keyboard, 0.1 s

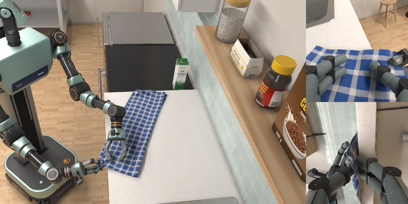R -147 1285 901, 95 -17 25, 17 99 4, 0, tips 0 -9 146, 12 6 148, -12 6 148. L -75 1251 917, 5 55 -84, -97 23 9, 38, tips 0 30 146, 12 -25 147, -12 -25 147. Camera 2194, 6 68 73, 100 -9 0

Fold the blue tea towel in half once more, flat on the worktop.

L> d9 r4 s2 q2 z2 index 0 -1 0 middle 0 -1 0
